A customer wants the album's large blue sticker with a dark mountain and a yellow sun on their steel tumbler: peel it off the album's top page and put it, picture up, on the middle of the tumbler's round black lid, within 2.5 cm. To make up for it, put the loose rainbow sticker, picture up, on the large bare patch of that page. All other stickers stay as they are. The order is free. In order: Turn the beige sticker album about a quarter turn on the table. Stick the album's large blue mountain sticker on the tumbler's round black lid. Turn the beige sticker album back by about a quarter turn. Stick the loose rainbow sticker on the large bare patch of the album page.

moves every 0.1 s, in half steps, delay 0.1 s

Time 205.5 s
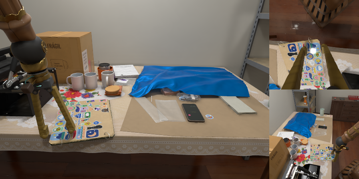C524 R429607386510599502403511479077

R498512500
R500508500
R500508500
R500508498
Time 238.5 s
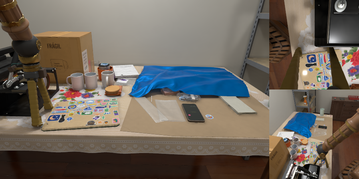C524 R397611423500600498490502600127

R528502567504510501500
R519502547504506501500
R511502525
hold
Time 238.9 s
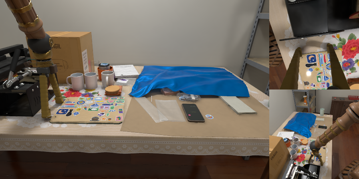C524 R401611436500600498501502600127

hold
hold
hold
hold
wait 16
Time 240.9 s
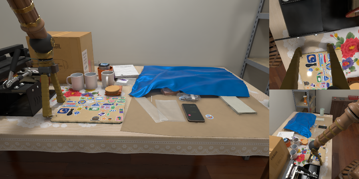C524 R402611438500600498503502600127

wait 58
R502502500504494501490
R502502500504494501490
R502502500504494499490
hold
hold
R503500496502496500492
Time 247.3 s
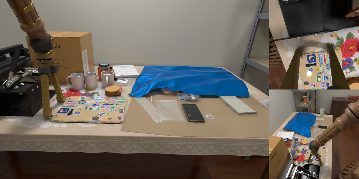C524 R402611439501600499502501600121

hold
R500502498
R500500498500498500495
R498488500
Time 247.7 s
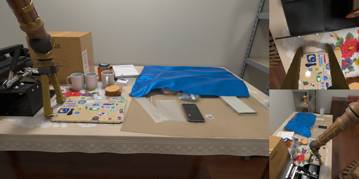C524 R402611438500600500501500600113

R496474499500498500490
R498454500504498501460
R508440500506500501460
R537432499508500500460
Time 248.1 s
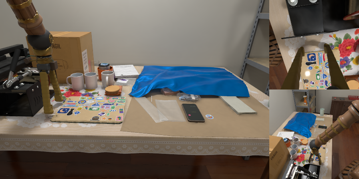C524 R402606438500600501500499600096

R565438500510500500460
R587458501510500500460
R602480498511500498460
R607494496511500498460
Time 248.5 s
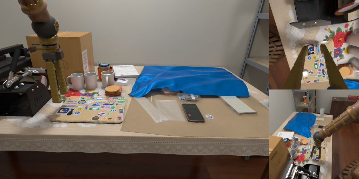C524 R415593439499600508500492600061

R606498498511500498460
R608498499511500498460
R608498499511500496466
R608500499511500496500
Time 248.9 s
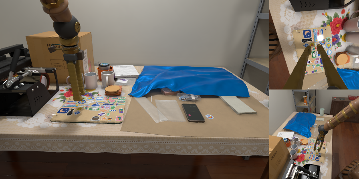C524 R438592438498599517500483599025

R608500499511502496500
R608500499511502496500
R608500499511500496500
R608498499511500496500
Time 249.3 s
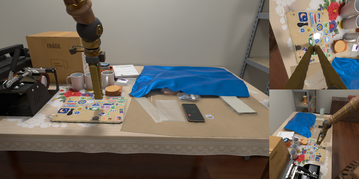C524 R462592438499597525501475597000

R608498499511500498500
R608498499511500498500
R608500499511502496500
R606500498511502496500
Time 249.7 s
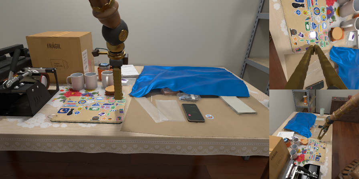C524 R486592438498594533500467595000

R606500498511502498500
R608500499511500498500
R608498499511500496500
R606498498511502496500
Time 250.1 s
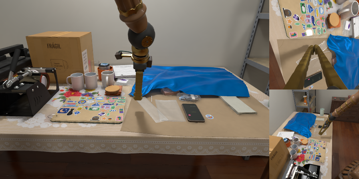C524 R510591438498591540500460592000

R606498500511502498500
R606500500511500498500
R608500499513500496500
R608496499513502496500
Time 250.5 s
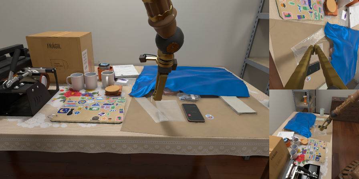C524 R534591438499588547500453588000

R608498499511502498500
R606498500511502498500
R606500500513502498500
R608502499513502498500
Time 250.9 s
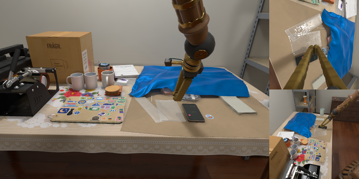C524 R555591437499584554500446584000

R608508499511500498500
R604520500513500498500
R594532500513502498500
R571534500511502498500
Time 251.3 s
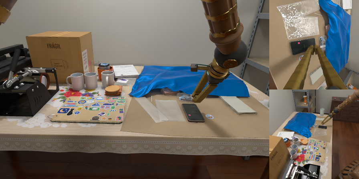C524 R581593437499579561500439579000

R549526501507502497500
R522514500
R506504499
hold
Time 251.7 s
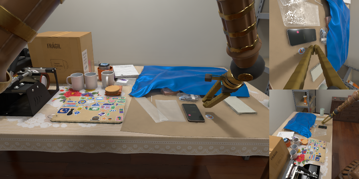C524 R593599437499576565500435576000

hold
hold
R502504500
R504522499
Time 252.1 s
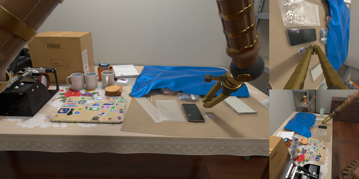C524 R593599437500576565500435576000

R507540495
R505536495
R502526498
R500518500
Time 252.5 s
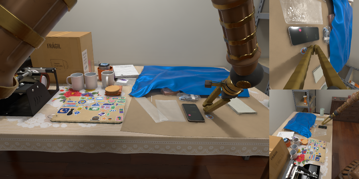C524 R594606437500576565500435576000

R500514500
R500508498
hold
R501508496
hold
R501508494
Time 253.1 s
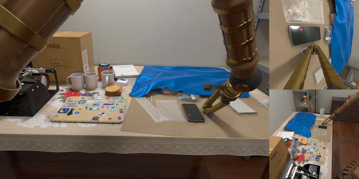C524 R594608437500576565500435576000

hold
R499508494
R499508494
R500508492500500500500
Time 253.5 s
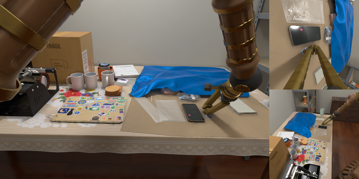C524 R594608436500575566500434575000

hold
hold
R499508494
hold
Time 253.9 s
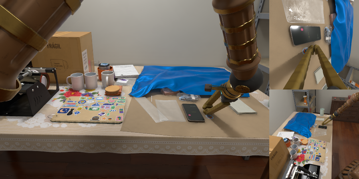C524 R594608436500575566500434575000

R500508492
hold
hold
R500508492
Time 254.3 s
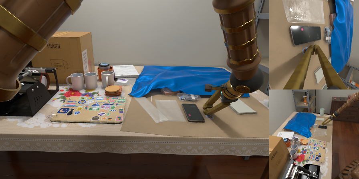C524 R594608436500575566500434575000

hold
R498508489
hold
R498508491
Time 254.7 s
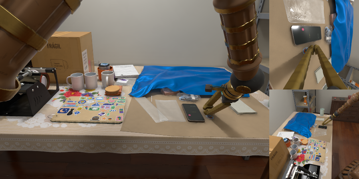C524 R594608435500575566500434575000

R500508492
R500508492
R498508491
R498508489
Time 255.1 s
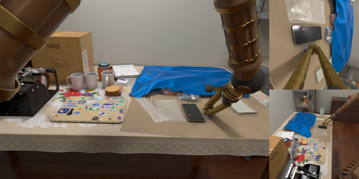C524 R594608434500575566500434575000

R498508489
R498508489
R498508489
R498508489
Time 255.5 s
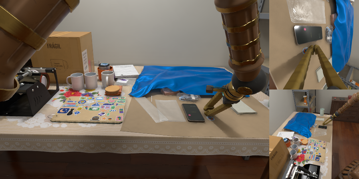C524 R594608432500575566500434575000

R498508489
R498508489
R498508489
R500508490
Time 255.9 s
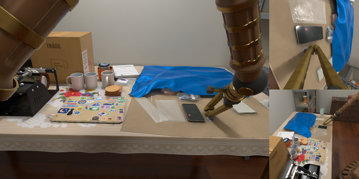C524 R594608431500575566500434575000

R500508490
R498508489
R498508489
R498508489
